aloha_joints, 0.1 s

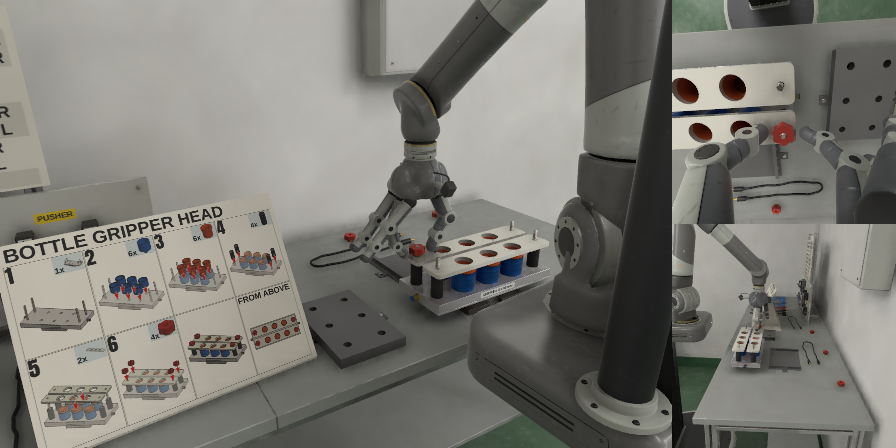R joints 28 0 32 132 -15 56 -91, 420 23 132, 0 0 -100, 18 98 0, 41, tips 0 -33 176, 30 124 157, 0 31 178, -30 119 162. Torso joints 750. Base. Camera -268 625 524, 80 -48 -36, -53 -85 -4
[0.496, 0.008, 0.558, 2.298, -0.259, 0.974, -1.583, 0.27, 0.000, -0.033, 0.176, 0.030, 0.124, 0.157, 0.000, 0.031, 0.178, -0.030, 0.119, 0.162, 0.750, 0.000, 0.000, 0.000]

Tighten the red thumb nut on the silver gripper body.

[0.489, 0.011, 0.552, 2.295, -0.267, 0.974, -1.995, 0.27, 0.000, -0.033, 0.175, 0.030, 0.124, 0.157, 0.000, 0.031, 0.178, -0.030, 0.124, 0.157, 0.750, 0.000, 0.000, 0.000]
